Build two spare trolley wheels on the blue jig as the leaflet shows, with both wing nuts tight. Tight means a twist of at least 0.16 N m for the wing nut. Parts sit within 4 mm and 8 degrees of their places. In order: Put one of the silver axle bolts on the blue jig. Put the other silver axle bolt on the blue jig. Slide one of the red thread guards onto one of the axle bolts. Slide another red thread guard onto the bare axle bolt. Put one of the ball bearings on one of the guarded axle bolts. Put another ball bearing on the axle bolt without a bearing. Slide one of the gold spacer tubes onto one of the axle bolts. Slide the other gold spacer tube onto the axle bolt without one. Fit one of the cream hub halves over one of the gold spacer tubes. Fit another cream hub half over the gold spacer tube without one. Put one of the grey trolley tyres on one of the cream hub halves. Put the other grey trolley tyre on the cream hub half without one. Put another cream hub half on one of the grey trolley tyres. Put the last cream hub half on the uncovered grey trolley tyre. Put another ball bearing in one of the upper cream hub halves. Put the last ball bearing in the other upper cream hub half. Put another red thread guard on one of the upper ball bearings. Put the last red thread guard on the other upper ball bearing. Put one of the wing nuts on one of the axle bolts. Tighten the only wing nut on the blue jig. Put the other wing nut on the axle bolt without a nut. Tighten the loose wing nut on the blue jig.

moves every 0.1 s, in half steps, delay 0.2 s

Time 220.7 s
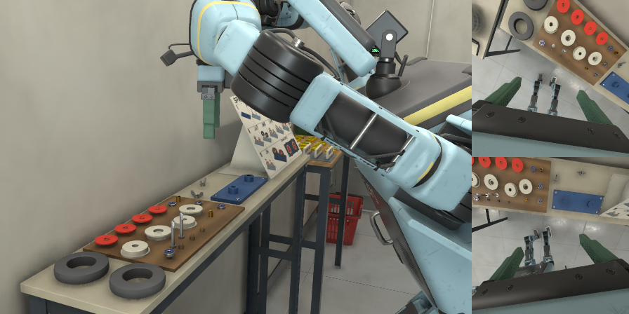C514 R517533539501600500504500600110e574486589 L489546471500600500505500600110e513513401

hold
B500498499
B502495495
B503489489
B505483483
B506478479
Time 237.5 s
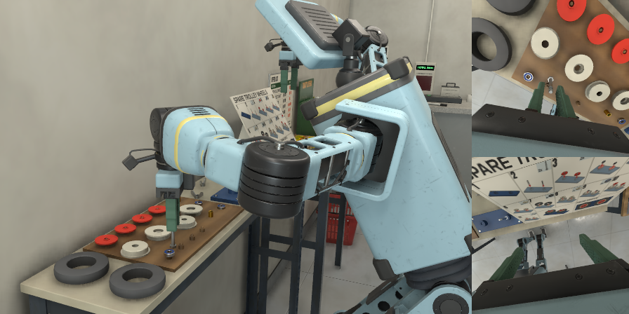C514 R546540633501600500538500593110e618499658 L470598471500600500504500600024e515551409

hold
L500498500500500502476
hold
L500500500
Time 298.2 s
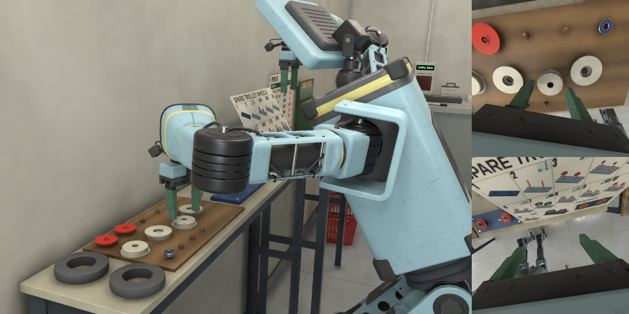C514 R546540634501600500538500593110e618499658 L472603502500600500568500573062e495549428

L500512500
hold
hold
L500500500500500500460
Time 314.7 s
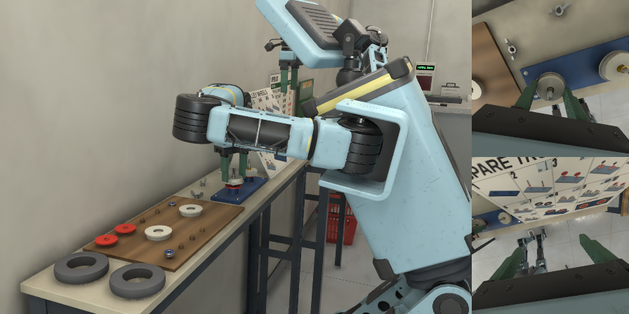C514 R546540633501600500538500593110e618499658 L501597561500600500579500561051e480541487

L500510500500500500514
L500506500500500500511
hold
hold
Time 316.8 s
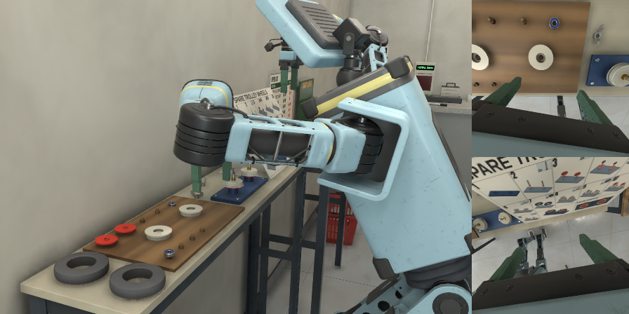C514 R546540634501600500538500593110e618499658 L486590516500600500554500584110e491542436

L466510398500478502500e561518422
L466510398498478502500
L464512395498478500500
L464512395500478500500
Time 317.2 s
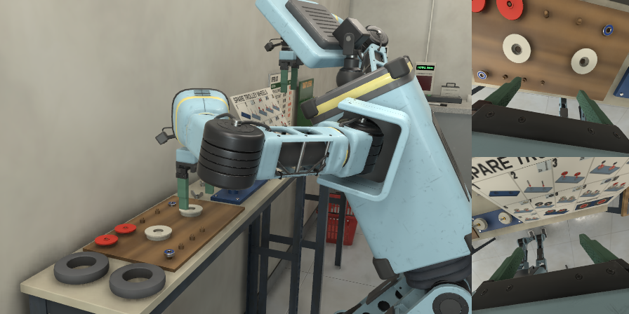C514 R546540633501600500538500593110e618499658 L478592494500600501539500592110e504546418

L464510395500476500500
L466510396500476500500
L466512398498478500500
L466510396498478500500
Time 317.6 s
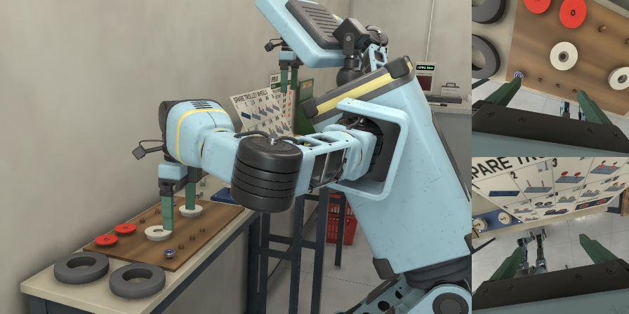C514 R546540633501600500538500593110e618499658 L471595472500600501523499597110e517550408

L464510395498478502500
L466510398500478502500
L468510407500478500500
L476508427500484500500
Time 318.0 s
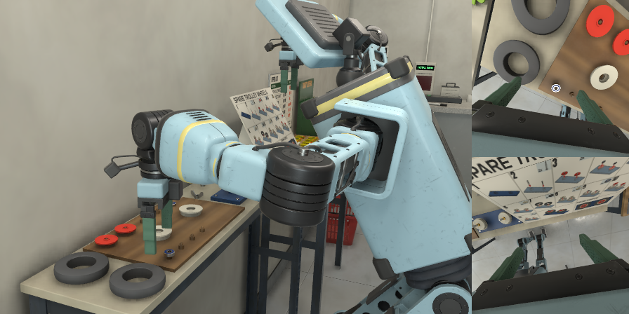C514 R546540634501600500538500593110e618499658 L464597452500600500509500600110e524551403

L484504453500490502500
L493502478
L497500493498498500500
hold
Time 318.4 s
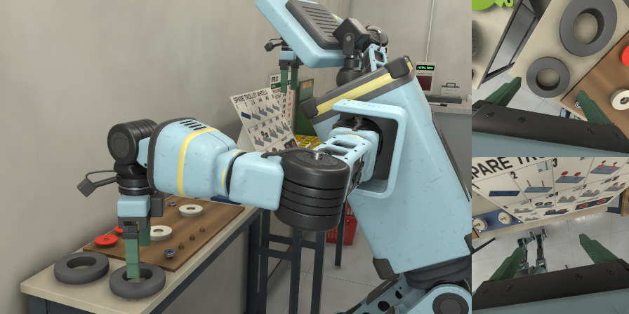C514 R546540633501600500538500593110e618499658 L459598436500600501497499600110e528552401

hold
hold
hold
hold
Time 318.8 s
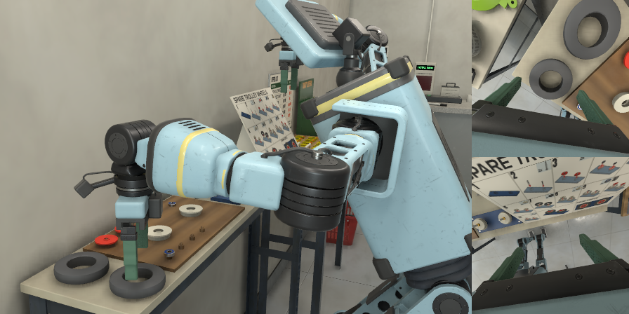C514 R546540633501600500538500593110e618499658 L458598435500600500496500600110e527552402

L500512502
L500526502
L500536502
L500538500
L500534500
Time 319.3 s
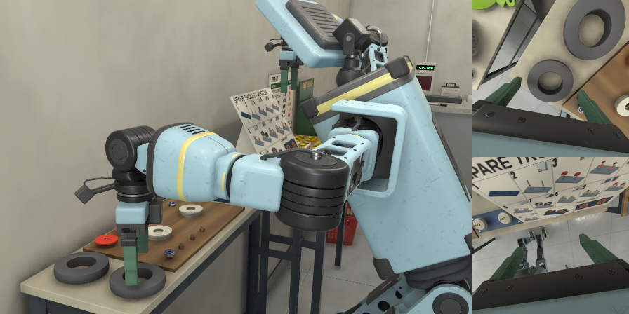C514 R546540634501600500538500593110e618499658 L458602436500600500496500600110e527552402

L500526500
L500514500
L500506500
hold
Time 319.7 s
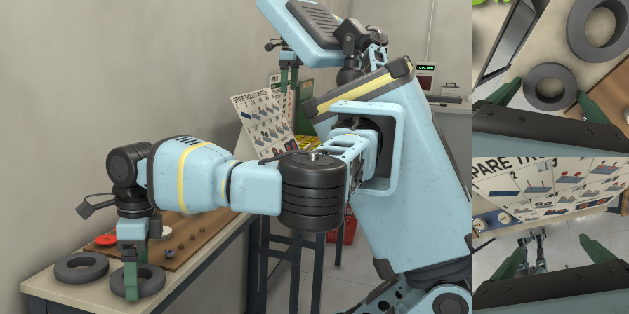C514 R546540633501600500538500593110e618499658 L458608436500600500496500600110e527552401

L500500500500500502460
L500500500500500502460
L500500500500500500460
L500500500500500500490
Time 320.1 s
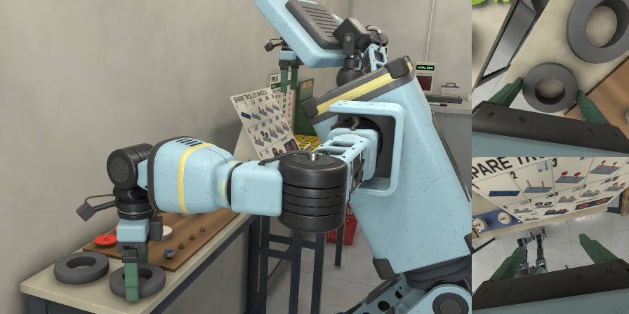C514 R546540633501600500538500593110e618499658 L458609436499600500496500600099e528552401

L500500500500500500490
L500500500500500500490
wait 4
L502484502
L504466511
L513458540500506500500
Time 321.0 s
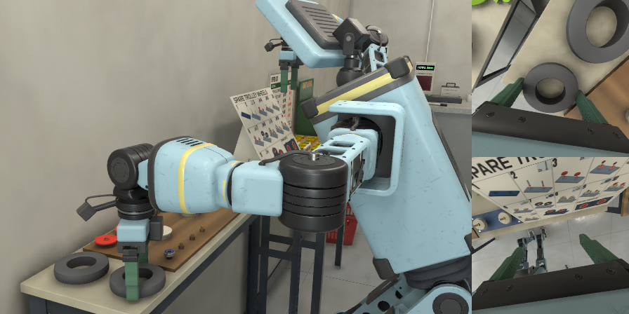C514 R546540633501600500538500593110e618499658 L458609436499600500496500600099e528552401

L523460571500514500500
L531470591500518500500
L535478600500518498500
L536484603500518498500
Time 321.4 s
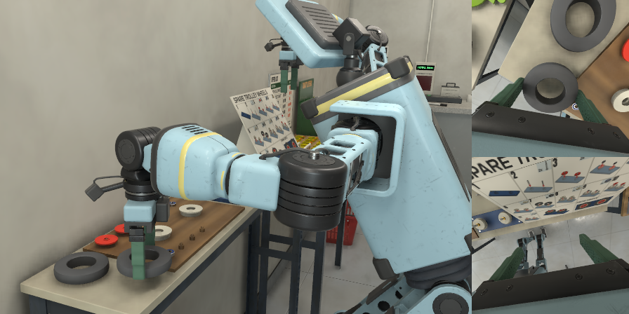C514 R546540633501600500538500593110e618499658 L462600446499600500502500600099e525552403

L536486603500518498500
L534484602502518500500
L535484600502518500500e444490539
L536484603500518498500e441488544
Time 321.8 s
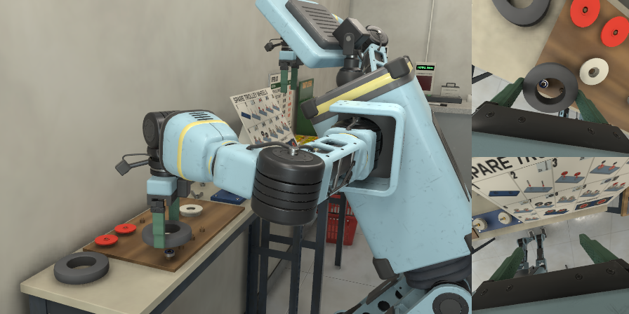C514 R546540633501600500538499593110e618499658 L470597468500600500516500599099e515551408

L534484602500518500500e436488555
L536486603500518500500e434490563
L536484603502518500500e437488568
L536484603502518498500e437488578
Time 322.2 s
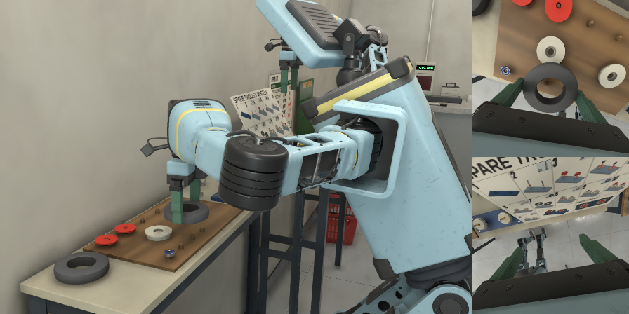C514 R546540633501600500538499593110e618499658 L477594490499600500529501596099e502549420

L536484603500518498500e440486585
L536484603500518500500e444482594
L536482605502518500500e452478596
L536486603500518500500
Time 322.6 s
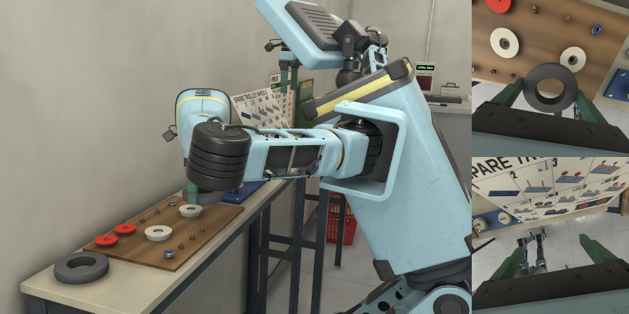C514 R546540633501600500538499593110e618499658 L485590511500600499541501591099e489545438

L534484602500518500500
L536484603502518500500
L537486601502518498500
L537490601500518500500e489484610
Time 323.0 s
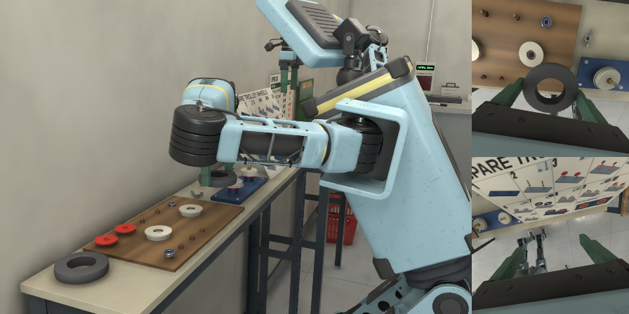C514 R546540633501600500538499593110e618499658 L492588531500600499552501585099e482543455

L536492603500518500500e497486612
L536494603502518500500e504490608
L536498603502518500500e511490603
L536498603502518500500
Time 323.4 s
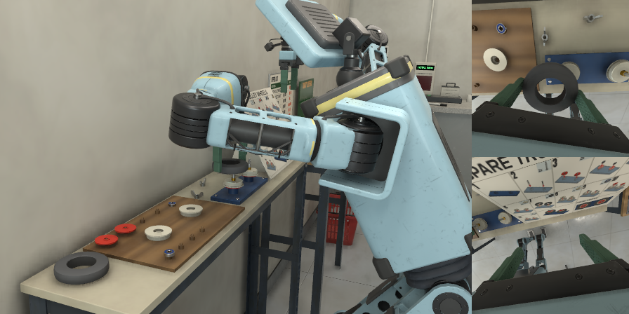C514 R546540633501600500538499593110e618498658 L500585553500600499563501578099e480540479

L536496603502518500500
L535502600500518500500
L532502593500518500500
L525502571502514500500
